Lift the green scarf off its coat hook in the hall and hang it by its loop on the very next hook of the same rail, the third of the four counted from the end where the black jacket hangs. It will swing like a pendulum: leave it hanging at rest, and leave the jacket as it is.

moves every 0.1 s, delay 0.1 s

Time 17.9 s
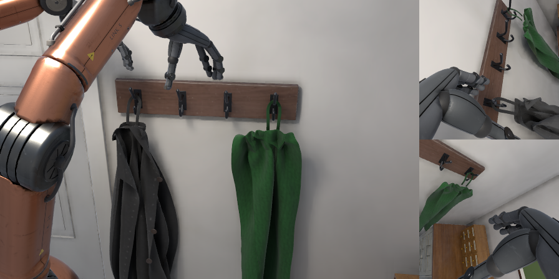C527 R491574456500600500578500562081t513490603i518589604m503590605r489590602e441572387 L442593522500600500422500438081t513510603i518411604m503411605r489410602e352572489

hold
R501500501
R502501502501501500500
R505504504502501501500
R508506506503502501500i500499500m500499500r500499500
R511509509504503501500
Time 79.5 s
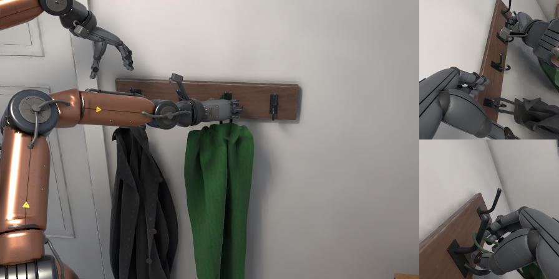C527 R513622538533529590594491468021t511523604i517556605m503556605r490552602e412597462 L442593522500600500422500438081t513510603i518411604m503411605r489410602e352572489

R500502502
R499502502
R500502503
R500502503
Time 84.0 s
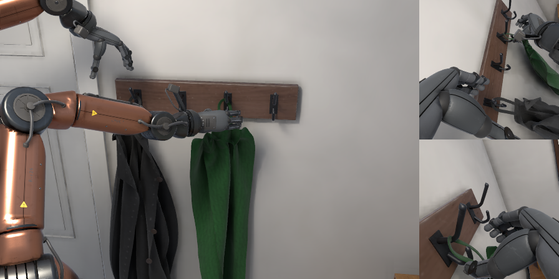C527 R511626532533529590594491468051t512508605i518571605m503571605r490572602e410594459 L442593522500600500422500438081t513510603i518411604m503411605r489410602e352572489

R500499493500499501500
R500499489500498501500t500496500i500503500m500504500r500503500
R500499485500497501500i500503500m500503500r500503500
R499498482500497501500t500495500i500505500m500505500r500505500
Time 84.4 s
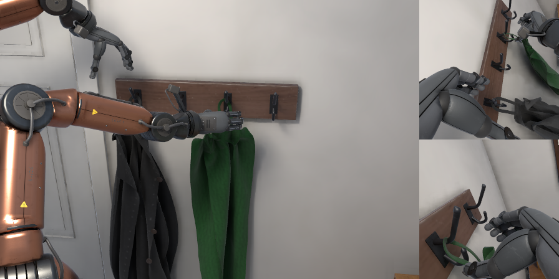C527 R511626528531530590595492470057t512505605i518574605m503574605r490574602e412589454 L442593522500600500422500438081t513510603i518411604m503411605r489410602e352572489

R499498480500497502500m500503500
R498498479500496502500t500495500i500505500m500505500r500505500
R498498477500496501500
R499499475500496501500t500495500i500505500m500505500r500505500
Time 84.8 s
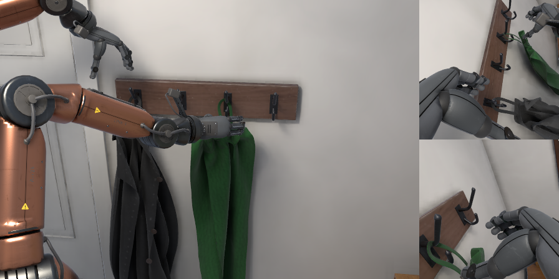C527 R510625519526530592597494475067t512499605i518579606m503579605r490580602e417580443 L442593522500600500422500438081t513510603i518411604m503411605r489410602e352572489

R500498475500496502500
R500498475500496502500t500495499i500505499m500505500r500505500
R500499476500495502500
R500500478500496502500t500496499i500504499m500505500r500504500
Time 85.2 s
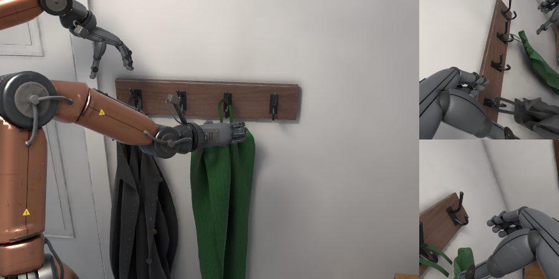C527 R509625508519531593598497481077t512494604i518585605m503584605r489585603e424573429 L442593522500600500422500438081t513510603i518411604m503411605r489410602e352572489

R501500480500497502500m500503500
R501500482500497501500t501497499i500503499m500503500r500503500
R501499485500497501500i500501500
R501498488500498501500i500501500m500502500r500502500
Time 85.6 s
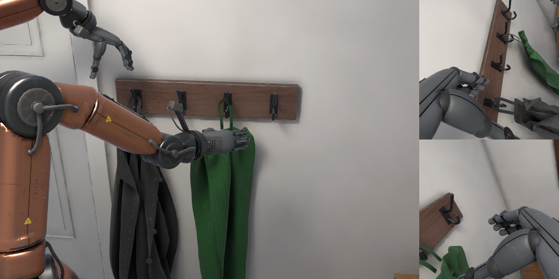C527 R509625500514531594599499486081t513491603i518588604m503588605r489589602e429571418 L442593522500600500422500438081t513510603i518411604m503411605r489410602e352572489

R501499491500498501500t500499500e504498490
R501499494e502499494
Re502500496
hold
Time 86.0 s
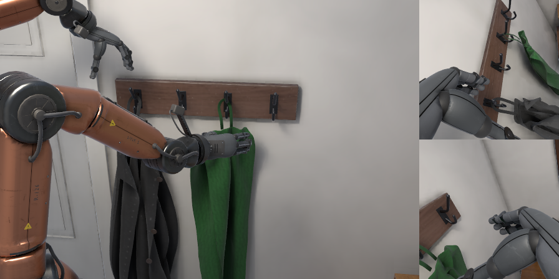C527 R510624496511531594599500488081t513489603i518589604m503590605r489590602e431570415 L442593522500600500422500438081t513510603i518411604m503411605r489410602e352572489

hold
hold
hold
hold
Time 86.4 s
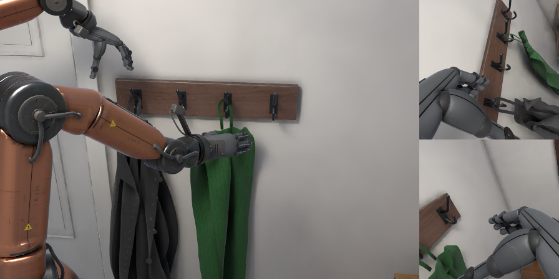C527 R510624496511531594599500488081t513490603i518589604m503590605r489590602e431570415 L442593522500600500422500438081t513510603i518411604m503411605r489410602e352572489

hold
hold
hold
hold
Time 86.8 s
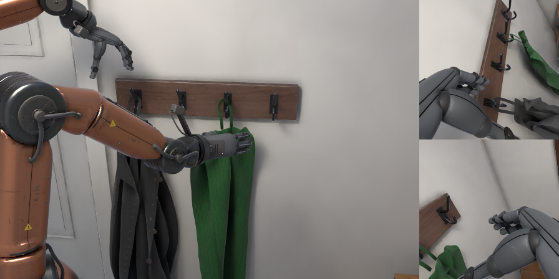C527 R510624496511531594599500488081t513490603i518589604m503590605r489590602e431570415 L442593522500600500422500438081t513510603i518411604m503411605r489410602e352572489

hold
hold
hold
hold
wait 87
done
